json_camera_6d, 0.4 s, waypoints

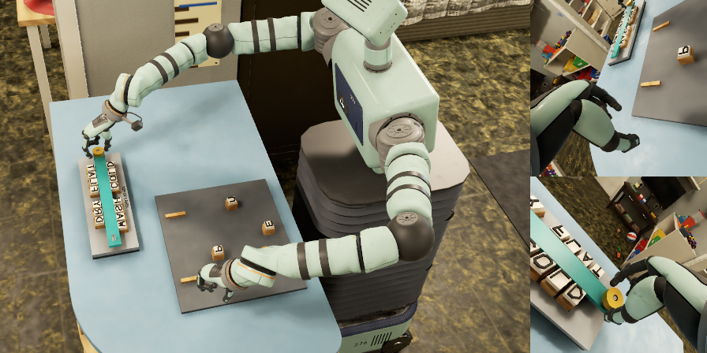R -438 -67 1756, -8 69 72, -94 18 -29, 19, tips 4 18 105, 22 62 106, 5 37 59. L -108 247 1423, -8 69 72, 90 36 -25, 27, tips 12 -12 104, 13 -67 105, 5 -36 62. Base. Camera 1308, 8 -69 -72
{"right": {"position": [-0.438, -0.067, 1.756], "rotation": [0.329, 0.699, -0.635, -0.941, 0.182, -0.286], "gripper": 0.019, "thumb": [0.004, 0.018, 0.105], "index": [0.022, 0.062, 0.106], "middle": [0.005, 0.037, 0.059]}, "left": {"position": [-0.108, 0.247, 1.423], "rotation": [0.433, -0.629, 0.646, 0.898, 0.364, -0.248], "gripper": 0.027, "thumb": [0.012, -0.012, 0.104], "index": [0.013, -0.067, 0.105], "middle": [0.005, -0.036, 0.062]}, "base": [0.000, 0.000, 0.000]}

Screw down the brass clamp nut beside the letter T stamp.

{"right": {"position": [-0.438, -0.067, 1.756], "rotation": [0.329, 0.699, -0.635, -0.941, 0.182, -0.286], "gripper": 0.000, "thumb": [0.003, 0.034, 0.105], "index": [0.024, 0.046, 0.104], "middle": [0.005, 0.037, 0.058]}, "left": {"position": [-0.108, 0.247, 1.423], "rotation": [0.433, -0.629, 0.646, 0.898, 0.364, -0.248], "gripper": 0.027, "thumb": [0.012, -0.012, 0.104], "index": [0.013, -0.068, 0.105], "middle": [0.005, -0.037, 0.062]}, "base": [0.000, 0.000, 0.000]}
